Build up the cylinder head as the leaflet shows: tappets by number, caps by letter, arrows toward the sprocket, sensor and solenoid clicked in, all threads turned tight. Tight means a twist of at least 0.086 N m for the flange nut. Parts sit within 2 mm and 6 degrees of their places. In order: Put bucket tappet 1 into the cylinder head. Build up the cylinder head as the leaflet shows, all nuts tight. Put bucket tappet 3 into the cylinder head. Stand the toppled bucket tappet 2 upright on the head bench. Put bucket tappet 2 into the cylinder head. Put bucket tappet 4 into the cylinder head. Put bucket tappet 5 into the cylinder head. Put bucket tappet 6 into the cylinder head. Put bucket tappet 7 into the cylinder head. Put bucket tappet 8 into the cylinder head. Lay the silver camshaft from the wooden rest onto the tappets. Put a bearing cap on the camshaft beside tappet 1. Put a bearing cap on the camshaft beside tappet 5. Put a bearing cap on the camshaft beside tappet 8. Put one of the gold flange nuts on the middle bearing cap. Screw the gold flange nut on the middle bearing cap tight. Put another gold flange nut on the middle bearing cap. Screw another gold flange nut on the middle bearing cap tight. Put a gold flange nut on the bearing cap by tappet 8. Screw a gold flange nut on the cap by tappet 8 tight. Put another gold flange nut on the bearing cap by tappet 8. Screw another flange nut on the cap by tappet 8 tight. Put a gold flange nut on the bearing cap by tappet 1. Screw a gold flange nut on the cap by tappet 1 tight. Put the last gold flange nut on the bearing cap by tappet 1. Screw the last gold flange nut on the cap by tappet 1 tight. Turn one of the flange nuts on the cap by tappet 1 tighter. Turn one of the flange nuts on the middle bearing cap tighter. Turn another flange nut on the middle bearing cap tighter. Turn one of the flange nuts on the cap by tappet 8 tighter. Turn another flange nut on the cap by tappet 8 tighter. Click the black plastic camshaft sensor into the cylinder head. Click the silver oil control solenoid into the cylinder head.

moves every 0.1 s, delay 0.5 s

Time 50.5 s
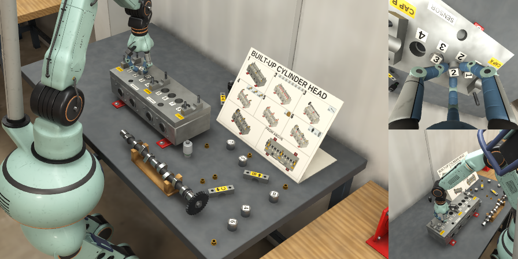C538 R456756665500600500438500578026t500480646i519511646m482510647e429639602

R500498500t500498500m499501500
R500488500
R501476497t500494500i504503500m495503500
R510469483500501500500
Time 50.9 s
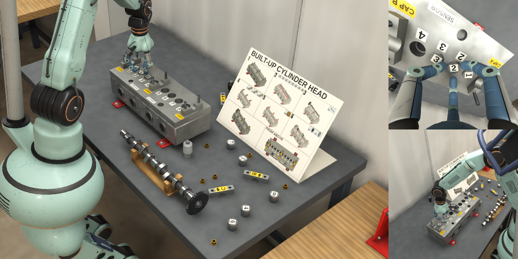C538 R456756665500600500438500578033t500476646i523513646m479512647e429639602

R519469467499502500500
R526477455499505500500
R530487448500507500500
R532494446500508500500
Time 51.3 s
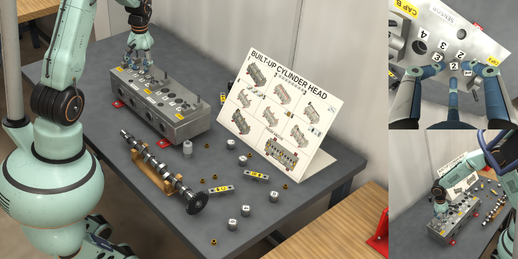C538 R456750665500600500438499578037t500474646i523513646m478513647e428638599

R533498445499509500500
R532501445499510499500
R533502444499511499500
R533503444498511500500
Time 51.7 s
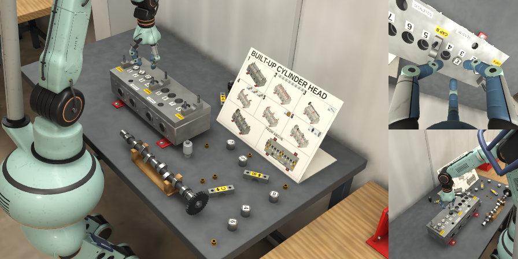C538 R467740647500600501443499582045t500469646i526516646m474516647e425632585

R533505444498511500500
R532507446499512499500
R533508445499512499500
R532508445499512499500
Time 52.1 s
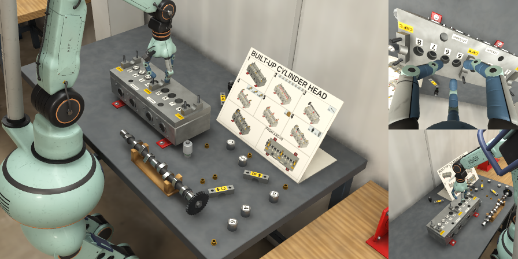C538 R481740623500600502456498590046t500469646i526516646m474516647e423630577

R533510445498512499500
R532511446498512500500
R532512446499512500500
R533513445499512499500
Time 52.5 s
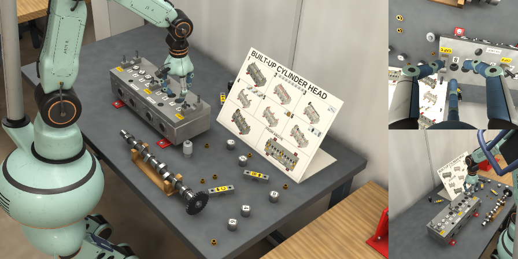C538 R495742599499600501472499596046t500469646i526516646m474516647e427630574

R533514445499511499500
R532515447499510499500
R532517446499510499500
R532520447499510499500
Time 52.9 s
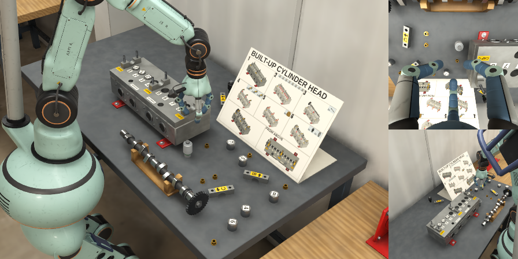C538 R511747572499600501493499600046t500469646i527516646m474516647e438634571

R531522448499509500500
R531525448499508500500
R529527451499507499500
R527533454
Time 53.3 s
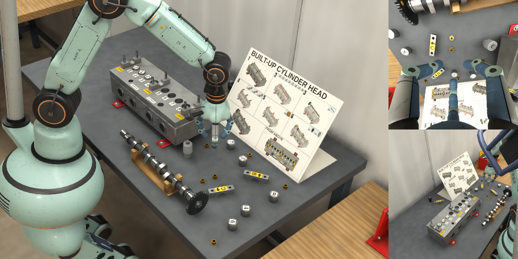C538 R525754549500600501508499600046t500469646i527516646m474516647e453641564

R522536462499502499500
R515533476
R508526488
R503514497
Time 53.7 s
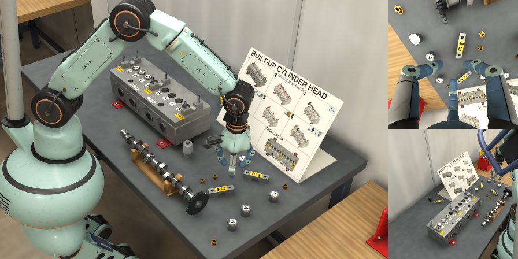C538 R537763529499600501518499598046t500469646i527516646m474516647e468653552

R500505500
hold
hold
R501510500
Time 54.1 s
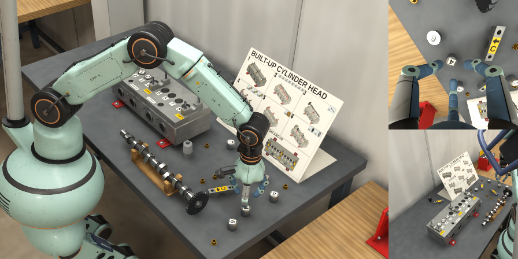C538 R544776517499600501520500598046t500469646i527516646m474516647e477664545

R501519500
R500520500
R500515500
R499509500
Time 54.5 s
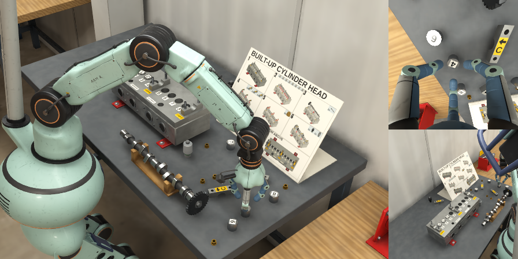C538 R543778517500600500520500598046t500469646i527516646m474516647e478665545

R500503500
R500500500
Rt500505500i497498500m504497500
hold
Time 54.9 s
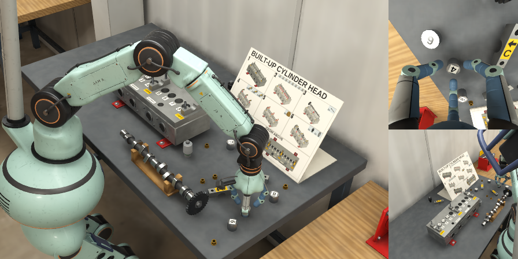C538 R544785517500600500520500598046t500469646i527516646m474516647e480669544

Ri497498500m504497500
Rt500505500i497498500m504497500
Ri497498500m504498500
Rt500504500i497498500m505498500
Rt500504500i497498500m505498500
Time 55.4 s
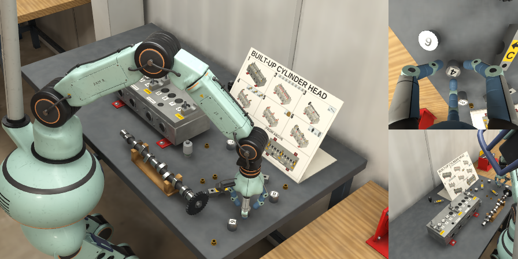C538 R544786517500600500520500598042t500471646i525515646m475515647e480669544

Rt500505500i497498500m505497500
Rt500499500i496498500m500499500
Rt500501500i500499500m502498499
Rt500506497i494496497m508495496
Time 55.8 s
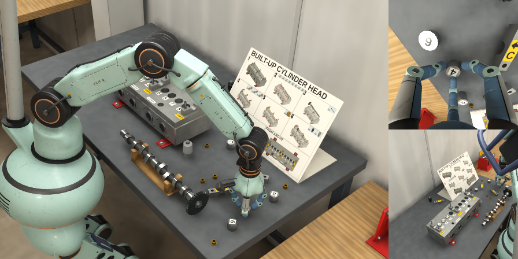C538 R544786517500600500520500598031t500477646i522513646m480511647e480669544

Rt500512495i489493494m514492493
Rt500510496i489494495m513493494
hold
hold
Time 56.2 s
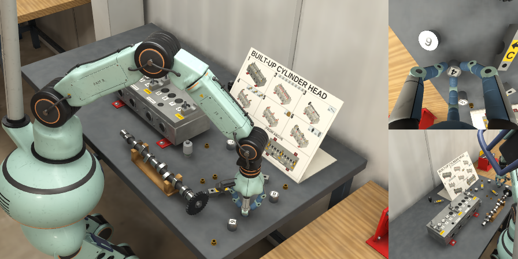C538 R544786517500600500520500598028t500478647i520512647m482511647e480669544

R497490503m511493494
R493479508
R482473520
R471472533500501500500
